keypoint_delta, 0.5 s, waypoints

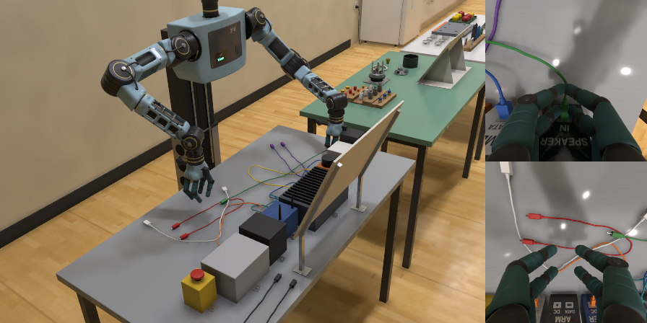R -202 931 1427, 1 100 0, 61 0 80, 25, tips 19 -20 131, 19 21 131, -19 20 131, -19 -21 131. L 341 1004 1845, 0 100 0, 60 0 80, 0, tips 19 3 130, 19 -7 131, -19 -13 131, -19 9 130. Base. Camera 1051, -3 49 87, 100 6 0

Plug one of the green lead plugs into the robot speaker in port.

R502501499503499503498499496t500500500i500500500m500500500r500500500 L496500503502500498502500498t500471478i500542463m500542467r500459466 B500500500
